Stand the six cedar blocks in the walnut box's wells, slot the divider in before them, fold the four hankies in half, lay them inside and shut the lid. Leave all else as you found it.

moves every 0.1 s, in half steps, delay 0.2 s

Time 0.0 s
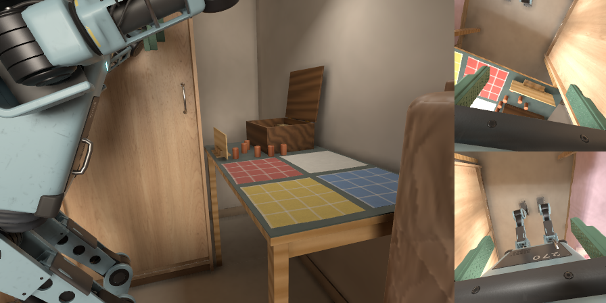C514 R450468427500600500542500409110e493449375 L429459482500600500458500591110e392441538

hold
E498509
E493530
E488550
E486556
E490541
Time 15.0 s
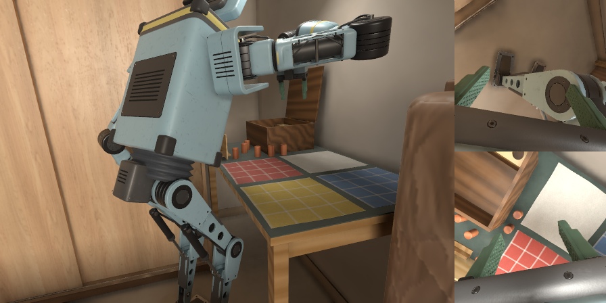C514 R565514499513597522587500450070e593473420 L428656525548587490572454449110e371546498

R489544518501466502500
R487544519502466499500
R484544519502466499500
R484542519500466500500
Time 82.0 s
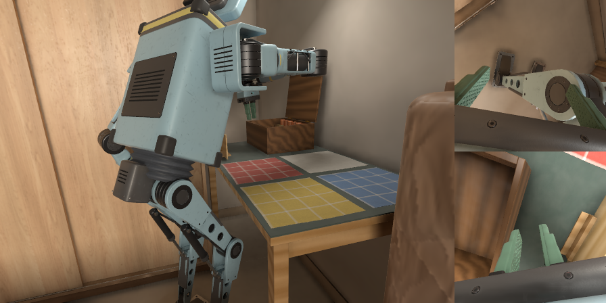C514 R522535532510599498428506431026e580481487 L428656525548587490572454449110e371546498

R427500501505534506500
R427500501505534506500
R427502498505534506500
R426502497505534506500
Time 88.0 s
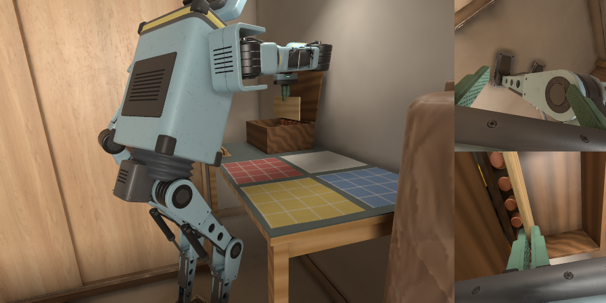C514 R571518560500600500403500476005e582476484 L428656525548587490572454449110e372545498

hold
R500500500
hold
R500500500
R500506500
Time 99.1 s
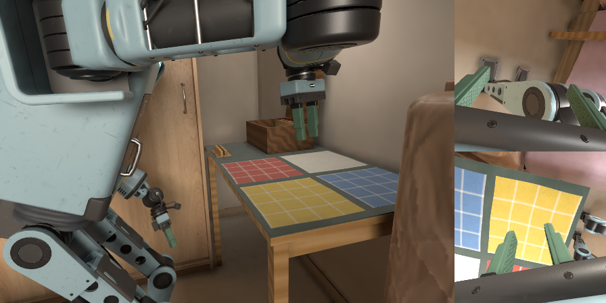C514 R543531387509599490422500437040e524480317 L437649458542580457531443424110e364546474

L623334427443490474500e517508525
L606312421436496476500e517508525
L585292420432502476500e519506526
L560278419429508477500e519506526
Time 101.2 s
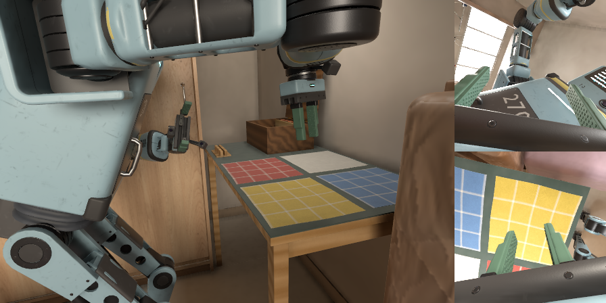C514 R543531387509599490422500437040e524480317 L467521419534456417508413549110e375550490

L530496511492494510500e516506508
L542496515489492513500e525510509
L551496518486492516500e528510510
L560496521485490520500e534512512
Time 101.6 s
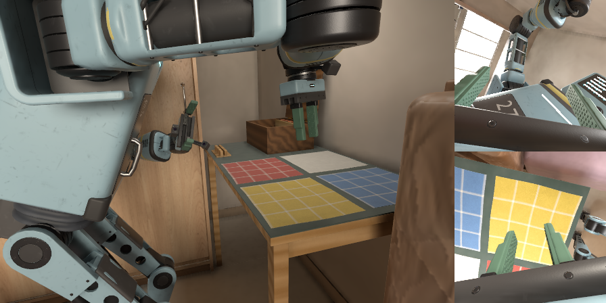C514 R543531387509599490422500437040e524480317 L472520421539455420511416553110e377551491

L570496524484490522500e540512514
L579502530482488528500e545512516
L586504532481488531500e548510519
L590510534479488535500e554510521
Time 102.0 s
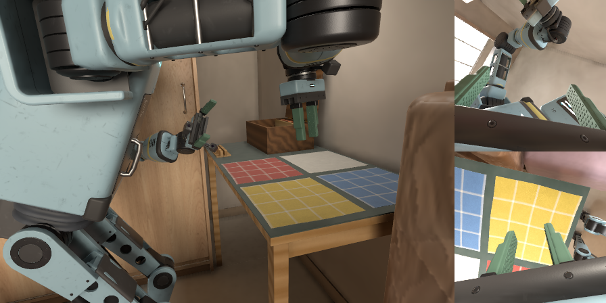C514 R543531387509599490422500437040e524480317 L486519426552453429519425564110e385553493

L596514536478488539500e558506522
L599522537478486543500e562504524
L603530538480486546500
L601538538481486548500
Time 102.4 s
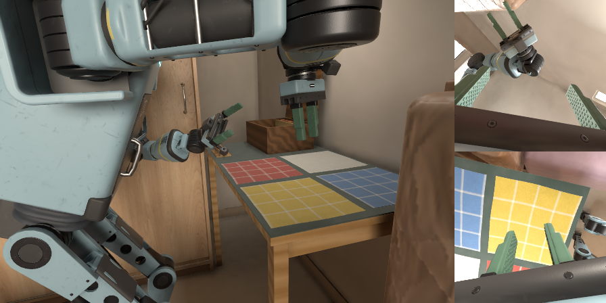C514 R543531387509599490422500437040e524480317 L506522433569459441531443576110e397555498

L601542539480486552500
L595550537481486555500
L589556537485486556500e573484528
L582560539486484557500e572480525
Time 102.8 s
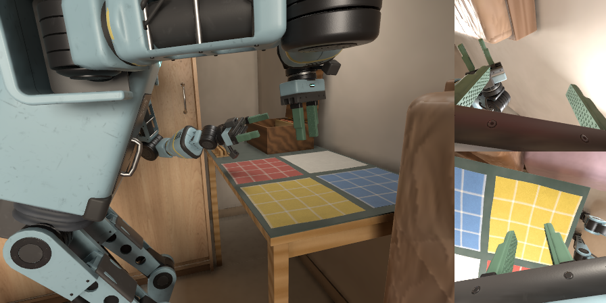C514 R543531387509599490422500437040e524480317 L527530441586480454539469587110e412555503

L571562540488484557500
L560560540490482558500
L549560542492482559500e569466526
L537554545495480557500e569460528
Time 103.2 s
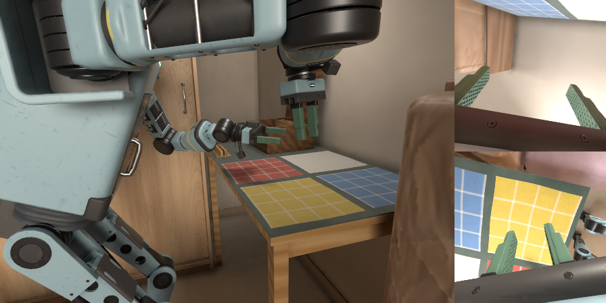C514 R543531387509599490422500437040e524480317 L544543450593513464536495593110e427551509

L524550547497480556500e565456527
L513542547500480555500e560456523
L504534550500480553500e554454521
L495526551504480550500e550454520
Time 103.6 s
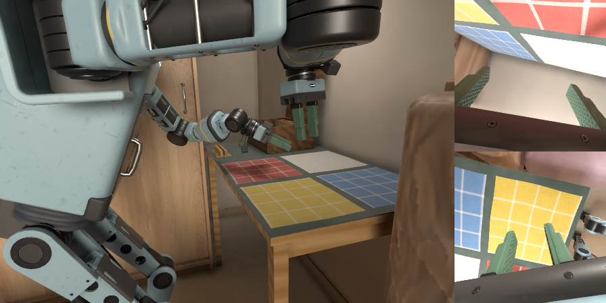C514 R543531387509599490422500437040e524480317 L551554459583550476521511597110e441543514

L487518549504480548500e547454518
L482510547506480544500e541456516
L478500545505480540500e535456514
L475496542506482538500e531458513
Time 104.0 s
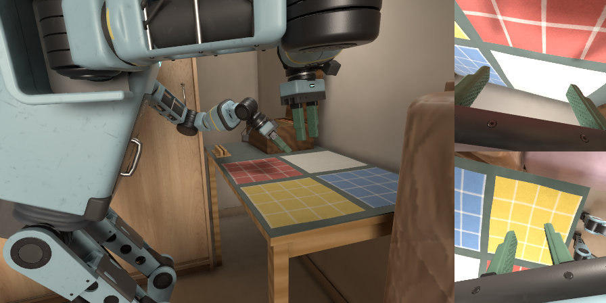C514 R543531387509599490422500437040e524480317 L550559470563577489501513599110e452533518

L475490540505484534500e528462512
L475488536507486530500e522466510
L476486532506488525500e518470508
L479486524505490521500e514474507
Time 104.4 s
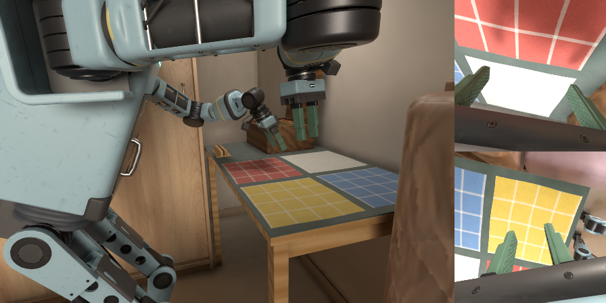C514 R543531387509599490422500437040e524480317 L545558479542591499486508599110e459525521

L483488519505492517500e511478506
L488488515504494512500
L492492512501496509500
hold
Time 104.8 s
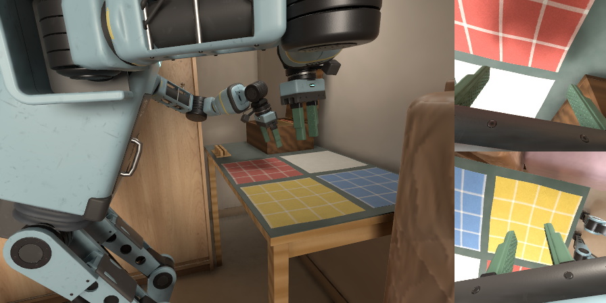C514 R543531387509599490422501437040e524480317 L540555484528596505478501598110e462519523

hold
hold
R503516527500486500510 L500506500501500503460
R509532552500472500500 L503510503501500504460
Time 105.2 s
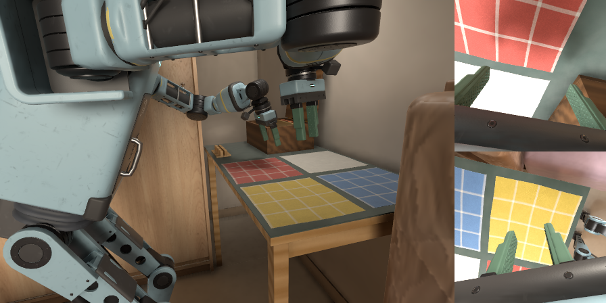C514 R543531387509599490422500437040e524480317 L540554485525597506477500597110e463518523

R511540565500466500500 L506514506499500504460
R513536566500466500500 L506512508499500502460
R511536565500466500500 L504512506499500504473
R509536565501466498500 L502512505
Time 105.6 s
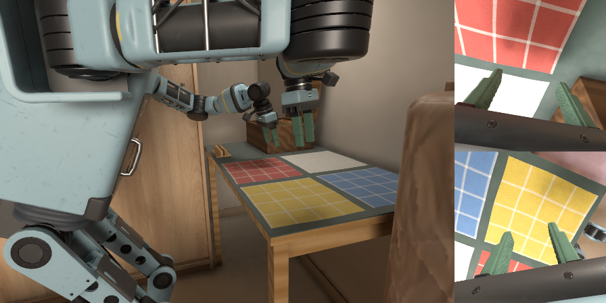C514 R545537397510599492436500423050e526483324 L541556486523597505477500597070e463518522

R511536565501466498500 L504512506499500504500
R512534563500468500500 L504512506
R510536563500468500500 L505512504499500504500
R509536565501466498500 L505514504
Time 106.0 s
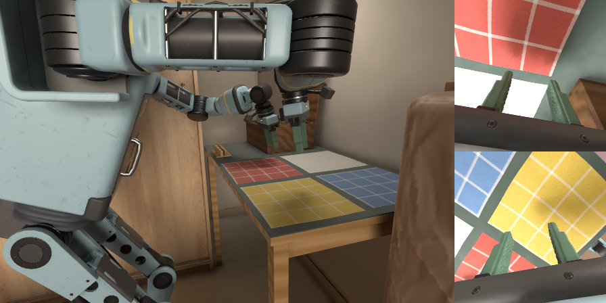C514 R547545411512599494457500410050e528486337 L541559487520598505477500597050e464518522

R509534565501466498500 L506512506501500504500
R511536565500466500500 L504510508
R511536565500466500500 L504510506499500502500
R511534565501468498500 L504512506499500504500
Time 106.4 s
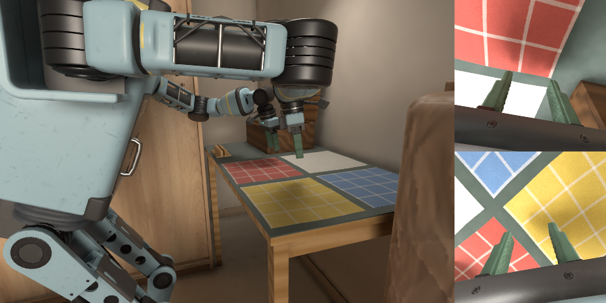C514 R549553425513599497481500402050e528490350 L542562488517598505477500597050e464519521

R512534563501468498500 L504512506499500504500
R514536562501466498500 L504510506499500504500
R512534562503466499500 L505512504499500504500
R509534558502470501500 L505514504
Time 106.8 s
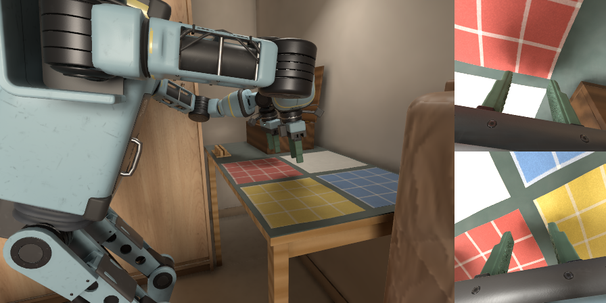C514 R552561439514599500505499400050e525494364 L543564490515599504477500597050e465519520

R508530539500480500500 L504518501
R505524517 L504522501
R504522506 L504522499
R504522501 L504520499
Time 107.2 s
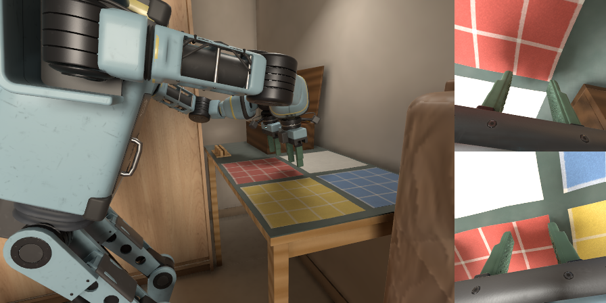C514 R554567449513599503524500403050e520498376 L544568490514599503477500597050e466520519

R502514501 L503514499
hold
L500500500
hold
